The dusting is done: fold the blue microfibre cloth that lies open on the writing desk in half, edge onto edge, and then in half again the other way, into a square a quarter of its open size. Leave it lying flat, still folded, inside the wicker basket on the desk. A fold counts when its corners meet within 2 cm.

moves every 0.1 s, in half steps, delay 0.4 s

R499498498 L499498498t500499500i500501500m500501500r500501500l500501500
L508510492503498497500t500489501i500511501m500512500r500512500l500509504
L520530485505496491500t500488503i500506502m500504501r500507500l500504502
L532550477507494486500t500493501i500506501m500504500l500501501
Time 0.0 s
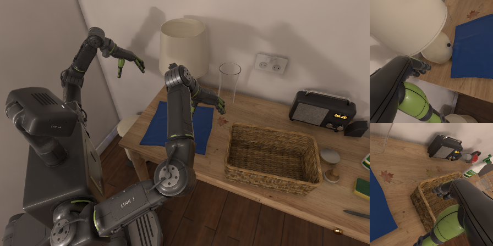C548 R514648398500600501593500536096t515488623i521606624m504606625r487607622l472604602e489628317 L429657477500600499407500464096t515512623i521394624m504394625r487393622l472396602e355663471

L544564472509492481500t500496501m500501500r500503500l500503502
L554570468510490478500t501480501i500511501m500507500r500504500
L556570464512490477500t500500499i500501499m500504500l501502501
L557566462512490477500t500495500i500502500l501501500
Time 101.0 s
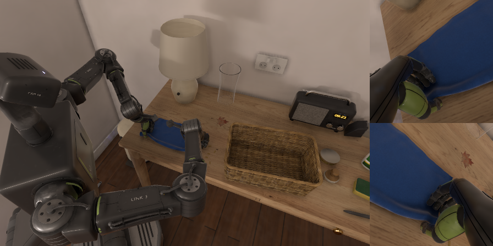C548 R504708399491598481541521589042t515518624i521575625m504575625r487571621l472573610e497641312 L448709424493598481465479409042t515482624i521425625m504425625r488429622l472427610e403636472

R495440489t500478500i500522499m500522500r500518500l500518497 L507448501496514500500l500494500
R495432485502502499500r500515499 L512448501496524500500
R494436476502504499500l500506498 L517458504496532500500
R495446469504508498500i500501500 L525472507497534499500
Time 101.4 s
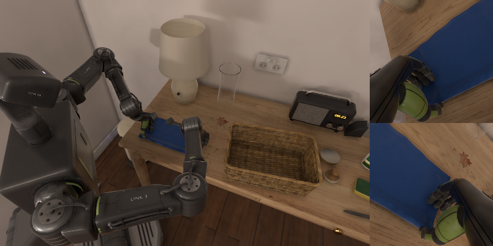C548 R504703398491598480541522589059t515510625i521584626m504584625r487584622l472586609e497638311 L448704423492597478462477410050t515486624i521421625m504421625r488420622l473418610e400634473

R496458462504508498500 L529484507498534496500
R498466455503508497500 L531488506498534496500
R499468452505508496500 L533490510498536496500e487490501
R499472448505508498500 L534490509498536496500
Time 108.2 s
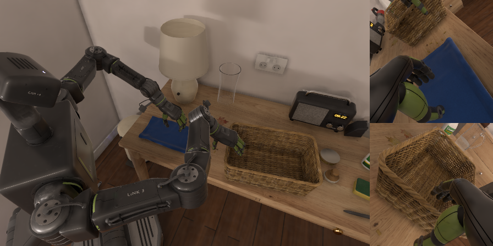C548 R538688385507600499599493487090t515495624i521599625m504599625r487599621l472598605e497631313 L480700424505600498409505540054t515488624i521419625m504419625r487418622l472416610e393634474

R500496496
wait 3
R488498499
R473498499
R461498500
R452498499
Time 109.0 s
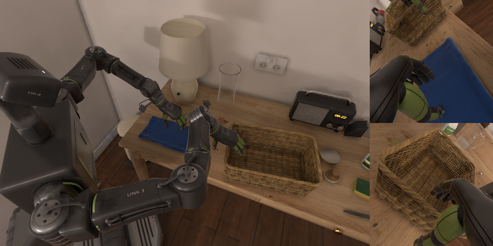C548 R538688384507600499599493487090t515495624i521599625m504599625r487599621l472598605e497630313 L480700424505600498409505540054t515488624i521419625m504419625r487418622l472416610e393634474

R448498501
R448498501
R446498502
R444498503500500500500i500498501
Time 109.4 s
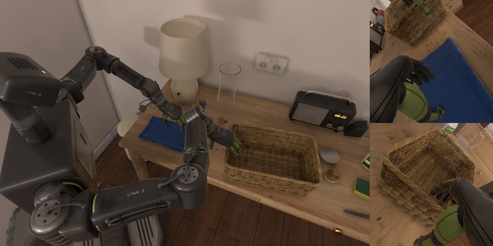C548 R532688385507600499599493487090t515495624i521599625m504599625r487599621l472598605e497630312 L480700424505600498409505540054t515488624i521419625m504419625r487418622l472416610e393634474

R446496502
R448496501i500497501
R452498501i500497501
R457498501i500496501
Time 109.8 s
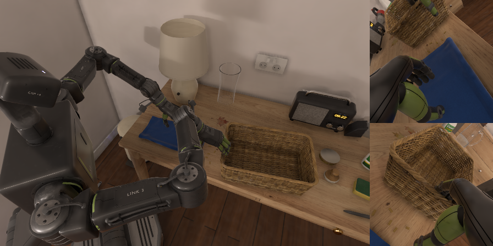C548 R519688385507600499599493487091t515495624i521602625m504599625r487599621l472598605e497629314 L481700424505600498409505540054t515488624i521419625m504419625r487418622l472416610e393634474

R468498501
R480498500
R490500498i499497501
hold
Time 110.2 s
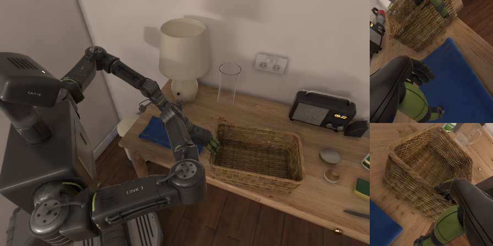C548 R510688386507600499599493487090t515495624i521601625m504599625r487599621l472598605e496629316 L480700424505600498409505540054t515488624i521419625m504419625r487418622l472416610e393634474

hold
hold
R507478497
R516454497
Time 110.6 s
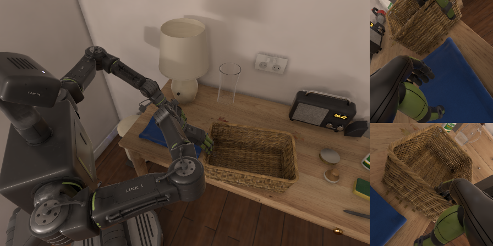C548 R506688386507600499599493487089t515495624i521599626m504599625r487599621l472598605e496629317 L480700424505600498409505540054t515488624i521419625m504419625r487418622l472416610e393634474

R514428496i501500500
R505416496500498500500i501502499
R497428493500492500500
R494452487501484502500
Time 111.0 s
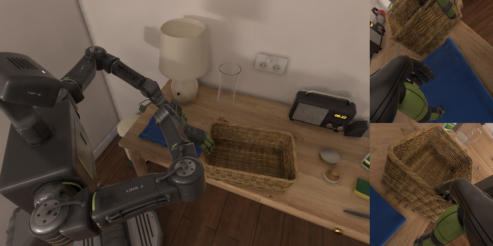C548 R508685386507600499599493487089t515495624i520597626m504599625r487599621l472598605e496627316 L480700424505600498409505540054t515488624i521419625m504419625r487418622l472416610e393634474

R496476471499474503500
R495492454499468503500
R495498434499468503500e513512411
R495498419500468504500e508512394
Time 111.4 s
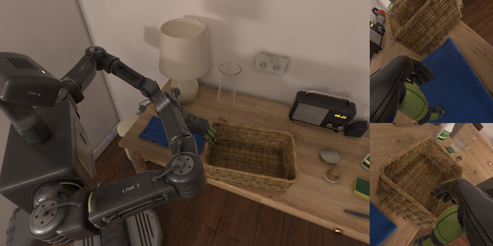C548 R508670385506600500600494493089t515495624i521599625m504599625r487599621l472598605e496619312 L480700424505600498409505540054t515488624i521419625m504419625r487418622l472416610e393634474

R496500408500470504500
R495502404499474503500
R495502404499476503500
R496500406499478503500
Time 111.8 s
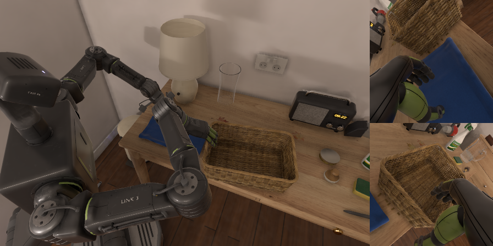C548 R507669375505600500599495514089t515495624i521599625m504599625r487599621l472598605e498620293 L481700424505600498409505540054t515488624i521419625m504419625r487418622l472416610e393634474

R497502405500480504500
R497502403499482503500
R497502403499482503500
R496502408499484503500
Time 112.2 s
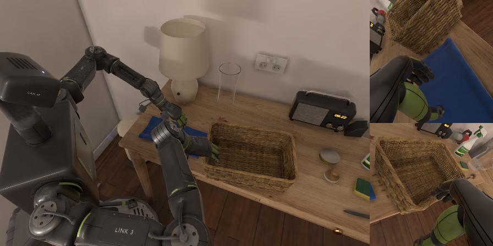C548 R506669352503600500593497536089t515495624i521599625m504599625r487599621l472598605e494622267 L480700424505600498409505540054t515488624i521419625m504419625r487418622l472416610e393634474

R497502414499486503500
R497502423499486503500
R498502442499490503500
R498500461500494500500
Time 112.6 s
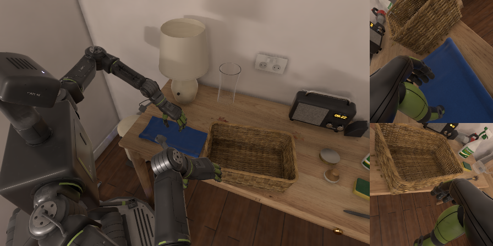C548 R506670332501600500588499548089t515495624i521599625m504599625r487599621l472598605e481627243 L480700424505600498409505540054t515488624i521419625m504419625r487418622l472416610e393634474

R498500481
hold
hold
hold
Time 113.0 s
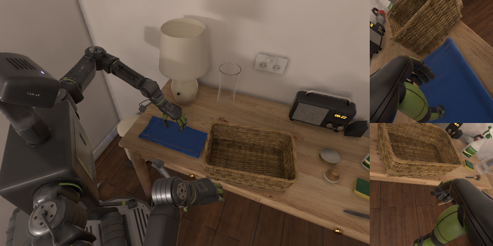C548 R506671319500600500584500554089t515495624i521599625m504599625r487599621l472598605e468630231 L480700424505600498409505540054t515488624i521419625m504419625r487418622l472416610e393634474

hold
hold
R498498501
hold
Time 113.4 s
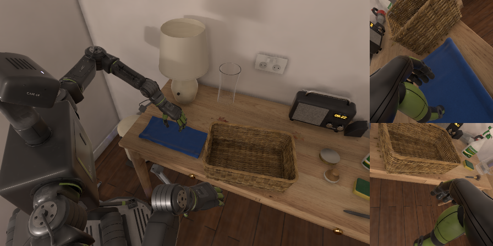C548 R506671318500600500584500554089t515495624i521599625m504599625r487599621l472598605e467630230 L481700424505600498409505540054t515488624i521419625m504419625r487418622l472416610e393634474

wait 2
L497530499500502500500
L498558496
R498498501 L498554496500502500500
L497534499
L498520501
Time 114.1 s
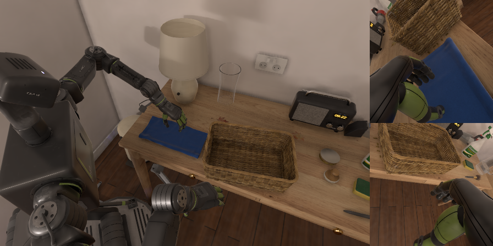C548 R506671318500600500584500554089t515495624i521599625m504599625r487599621l472598605e468630230 L480702424505600498409505541054t515488624i521419625m504419625r487418622l472416610e394635474

L498512501
hold
hold
hold
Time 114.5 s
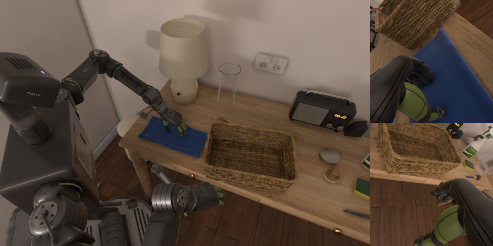C548 R506671318500600500584500554089t515495624i521599625m504599625r487599621l472598605e468630230 L480711424505600498409505541054t515488624i521419625m504419625r487418622l472416610e395638474

Lt500494500i500505500m500505500r500505500l500504500
hold
Lr500505500
Li500504500m500505500r500505500l500503500
Lt500496500i500504500r500505500l500503500
Lt501500500i500504500m500504500r500505500l500503500
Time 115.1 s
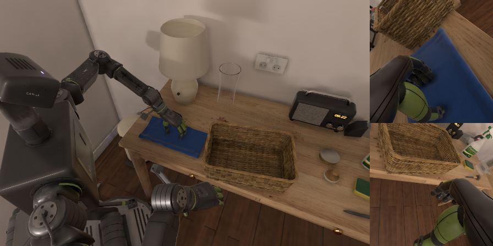C548 R506671318500600500584500555089t515495624i521599625m504599625r487599621l472598605e468630230 L480711424505600498409505541051t515487624i521421625m504421625r487420622l472418610e396639474

Li500504500m500505500r500505500l500503500
Li500504500r500505500l500504500
Li500504500m500505500r500505500
Li500504500m500505500r500505500l500504500
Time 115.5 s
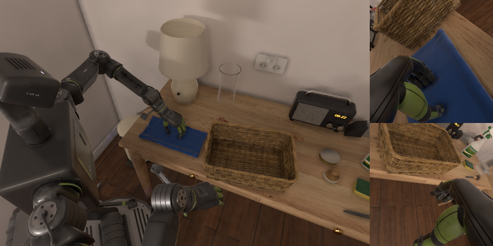C548 R505671318500600500584500554089t515495624i521599625m504599625r487599621l472598605e468630230 L480711424505600498409505541044t514484624i521426625m504426625r488427622l472422610e396639474

Li500504500m500505500r500505500l500504500
Li500504500m500505500r500506500l500504500
Li500504500m500505500r500506500l500505500
Li500504500m500505500r500506500l500505500
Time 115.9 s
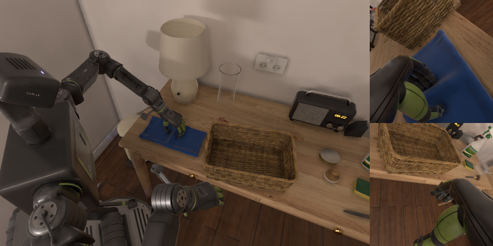C548 R506671318500600500584500554089t515495624i521599625m504599625r487599621l472598605e468630230 L481711424505600498409505542040t515485624i521430625m504431625r488433622l472426610e396639474

Li500504500m500505500r500506500l500506500
Li500504500m500505500r500506500l500506500
Li500504500m500505500r500506500l500506500
Li500505500m500506499r500506500l501506500
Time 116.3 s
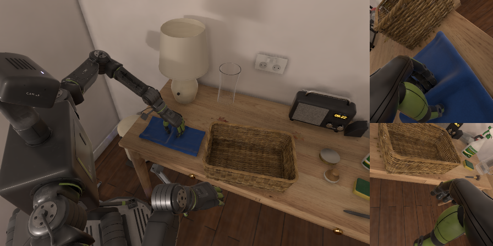C548 R506671318500600500584500554089t515495624i521599625m504599625r487599621l472598605e468630230 L481711424505600498409505542035t515485624i521435625m504436625r488440622l472432610e396639474

Li500505500m500506499r500506500l501506500
Li500505500m500505500r500505499l500506500
Li500505500m500505500l500506500
Li500505500m500505500l500506499
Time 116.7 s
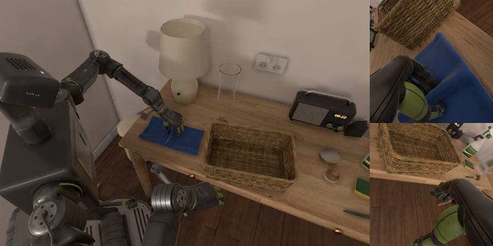C548 R506671318500600500584500554089t515495624i521599625m504599625r487599621l472598605e468630230 L481711424505600498409505542030t515485624i521440625m504442626r487447622l472439610e396639474

Li500506500m500506500r500501500l500505499
Li500506499
Lt500495500m500502499
Lt501477497i499508497m500504497
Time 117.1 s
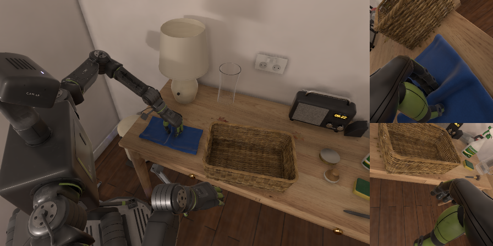C548 R506671318500600500584500554089t515495624i521599625m504599625r487599621l472598605e468630230 L481711424505600498409505542023t515485624i521447626m504448626r487453621l472448610e396639474

Lt503461490i498515493m501508495
Lt505454482i497520489m501512494
Lt504459482i497521488m501512494
hold
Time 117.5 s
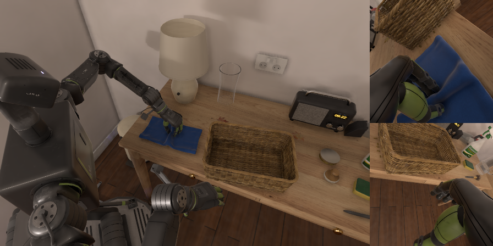C548 R506671318500600500584500554089t515495624i521599625m504599625r487599621l472598605e468630230 L481711424505600498409505542014t515481624i521453625m504452625r487453621l472451609e396639474

Lt504460481
hold
Lt504460481
hold
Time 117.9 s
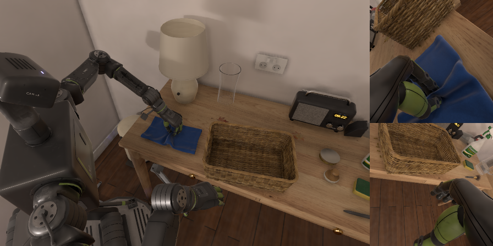C548 R506671318500600500584500554089t515495624i521599625m504599625r487599621l472598605e468630230 L480711424505600498409505541003t516471623i521453624m505453625r487453621l472451609e395639474

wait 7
L508492494496500491500
L517478490492500482500
L527460486489500474500
L531446486487500471500
L531438486485500467500
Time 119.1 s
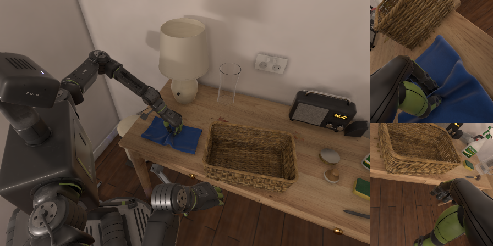C548 R506671318500600500584500554089t515495624i521599625m504599625r487599621l472598605e468630230 L481711423507600497409508541003t516470624i521453625m505453625r487453621l472451609e395639474

L528436485485500467500
L525430487485500467500t505461481
L524426490487498471500
L522416490490496478500
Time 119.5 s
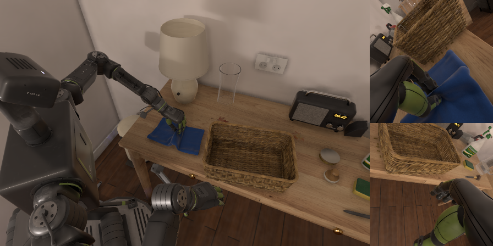C548 R506671318500600500584500554089t515495624i521599625m504599625r487599621l472598605e468630230 L489701420528595488413530540002t516469623i521452625m505452626r487453621l472451609e392641474

L521406488494494485500
L521400488496492491500e510476502
L517402488497492493500e515472500
L513408490497492493500e510474502
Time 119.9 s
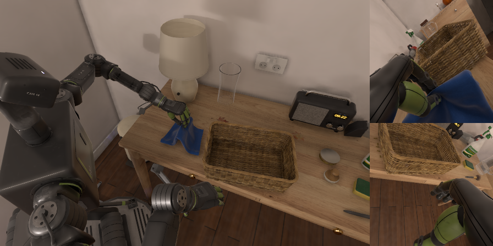C548 R506671318500600500584500554089t515495624i521599625m504599625r487599621l472598605e468630230 L495682417548585480422552534001t516468623i522451625m505452626r487453621l472451609e389643474

Re500498500 L510414493497494493500
L505434496498496495500t505463481
L503454497500496496500
L499482498
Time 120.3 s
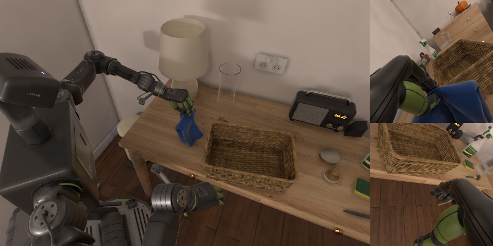C548 R506671318500600500584500554089t515495624i521599625m504599625r487599621l472598605e468631230 L500662415554582481423557528001t515467623i522451625m505452626r487453621l472451609e391638475

hold
hold
L498498501
hold
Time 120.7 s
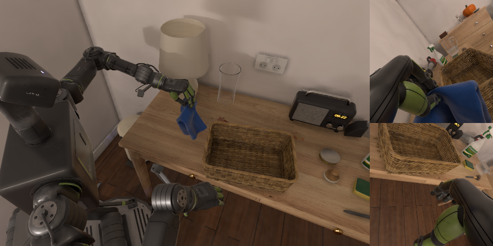C548 R506671318500600500584500554089t515495624i521599625m504599625r487599621l472598605e468630230 L500654414556581482424559527001t515467623i522451625m505452626r487453621l472451609e393634474

hold
hold
hold
hold
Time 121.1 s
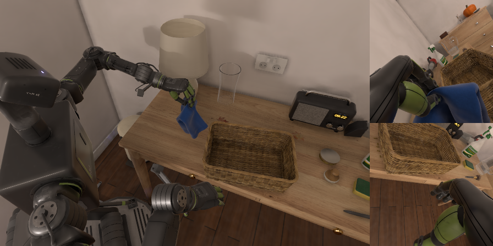C548 R506671318500600500584500554089t515495624i521599625m504599625r487599621l472598605e468630230 L500654414556581482424559527001t515467623i522451625m505452626r487453621l472451609e393634475

hold
hold
hold
L503482481499498498500
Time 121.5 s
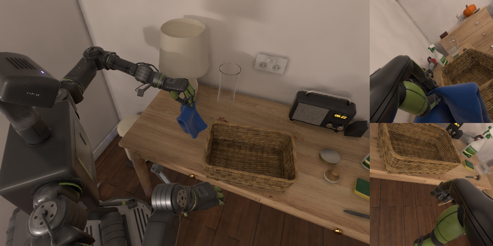C548 R506671318500600500584500554089t515495624i521599625m504599625r487599621l472598605e468630230 L500654414556581482424559527001t515467623i522451625m505452626r487453621l472451609e393634475

L509464461498496495500
L515448441497494493500
L519442428499490492500
L524448420498488490500
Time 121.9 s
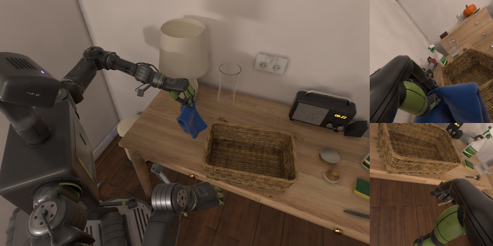C548 R506671318500600500584500554089t515495624i521599625m504599625r487599621l472598605e468630230 L501652413556581482424559526001t515467623i522451625m505452626r487453621l472451609e394634474

L532462418497490488500
L550478430499494492500
L570492445
L586498462
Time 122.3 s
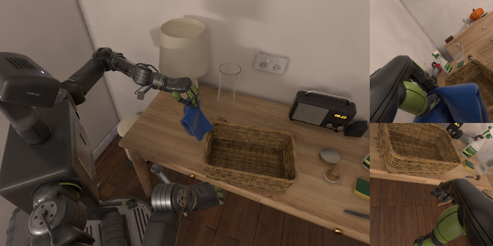C548 R506671318500600500584500554089t515495624i521599625m504599625r487599621l472598605e468630230 L505641399562577484426564520001t515467623i522452625m505451627r487453621l472451609e409634470

L592500475e563496455
Re500498500 L594500485499500498500e559494454
L594498491e552496453
L596500495e550494450
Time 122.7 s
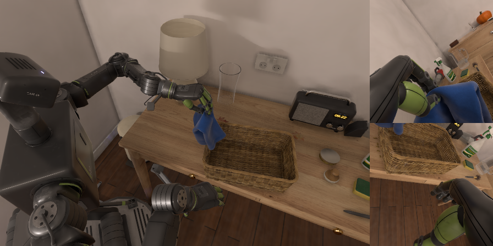C548 R506671318500600500584500554089t515495624i521599625m504599625r487599621l472598605e468630230 L520639386565575485428567517000t515467623i522452625m505451627r487453621l472451609e428636460

L597504497e550494445
Re501498502 L596500495e549490437
L594508491e548492431
L587526488
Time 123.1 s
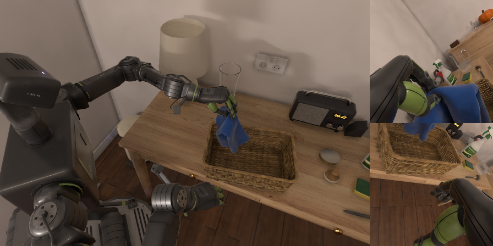C548 R506671318500600500584500554089t515495624i521599625m504599625r487599621l472598605e468630230 L541640383565575485427567517000t515467623i522452625m505451627r487453621l472451609e439634449

L578546488500498500500
L566564491
L556576493500500500500
L548584494501500502500
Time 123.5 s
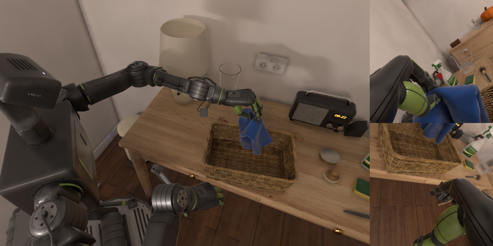C548 R506671318500600500584500554089t515495624i521599625m504599625r487599621l472598605e468630230 L564644379565575485427566518000t515467623i522452625m505451627r487453621l472451609e450633435

L537586495501500502500
L515584500501498508500
L489580509504498514500
L456568515504500520500
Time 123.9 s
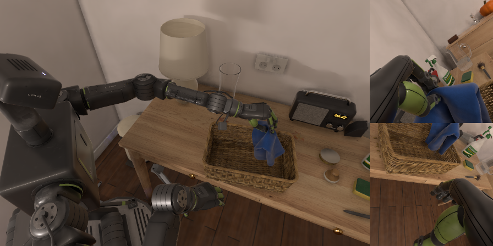C548 R506671318500600500584500554089t515495624i521599625m504599625r487599621l472598605e468630230 L575659377563576485426565518000t515467623i522452625m505451627r487453621l472451609e456638419

L430556520506500524500
L420548522507500525500
L421552519507500530500
L426554515506500533500
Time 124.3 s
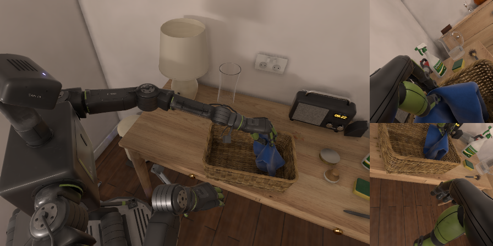C548 R506671318500600500584500554089t515495624i521599625m504599625r487599621l472598605e468630230 L572678378553584488419555519000t515467623i522452625m505451626r487453621l472451609e457643417

L429554514506500534500
L436554513509500535500
L443550514509502535500
L451544513506500534500
